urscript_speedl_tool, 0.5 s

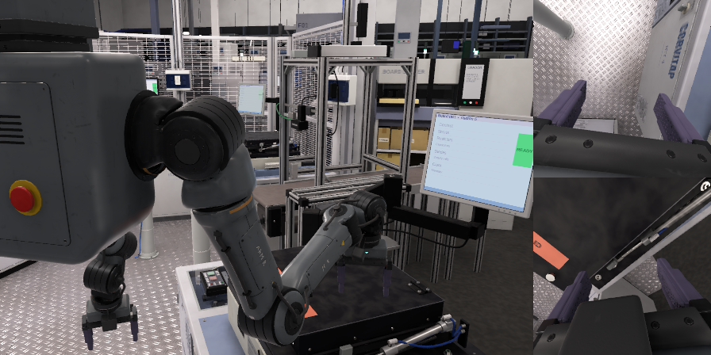R 233 536 927, 2 100 2, 98 -2 -20, 94. L -386 672 921, -8 97 24, 95 0 32, 94. Base. Camera 924, 0 27 96, 100 0 0

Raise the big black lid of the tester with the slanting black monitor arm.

speedl(in_tool([0.038, -0.199, 0.036, -0.23, 0.27, -0.40]), a=5) # right
rq_move(127) # right
speedl(in_tool([0.000, 0.000, 0.000, 0.00, 0.00, 0.00]), a=5) # left
rq_move(0) # left
set_base([-0.001, 0.000, 0.000])
